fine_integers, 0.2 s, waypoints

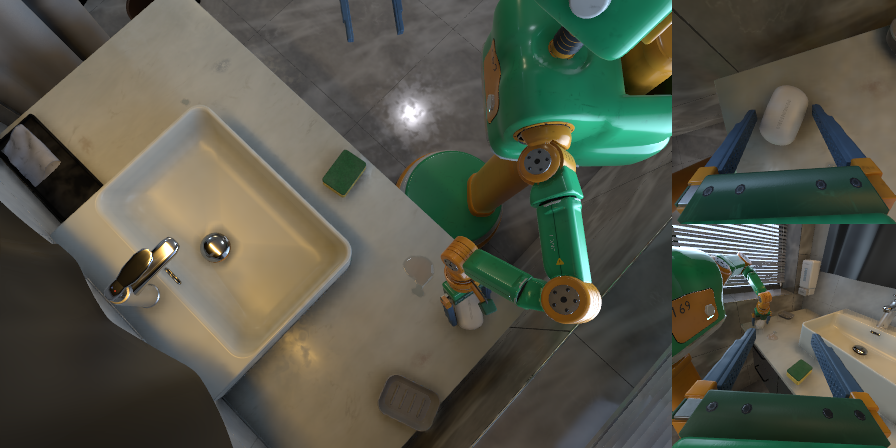R 346 -89 305, -14 97 -18, 99 14 -2, 80. L 133 410 28, -28 42 -87, 84 54 -1, 80. Camera 414 422 1109, 1 -19 -98, -100 1 -1
34650,-8911,30496,-12318,-13973,-10090,8000,13331,40961,2815,-12705,-23361,-3340,8000

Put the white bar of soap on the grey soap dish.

34670,-8910,30486,-12311,-13975,-10099,8000,13317,41008,2798,-12708,-23365,-3343,4000
